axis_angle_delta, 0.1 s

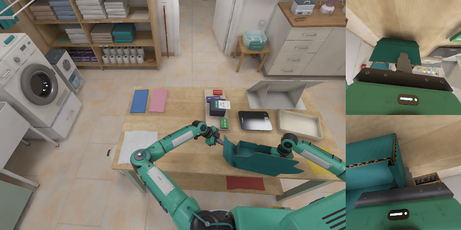R 465 -231 902, -32 6 -95, -18 -98 0, 11. L 552 101 998, -13 -73 -67, 97 -22 5, 0. Base. Camera 53 326 1988, 58 8 -81, 7 -100 -5

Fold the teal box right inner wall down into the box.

right position: 0.0 0.0 -0.2; rotation: -0.43 0.87 0.25 0.6; gripper: 1.0
left position: 0.3 -1.4 1.1; rotation: 0.60 -0.61 -0.52 8.7
base: 0.0 0.0 0.0
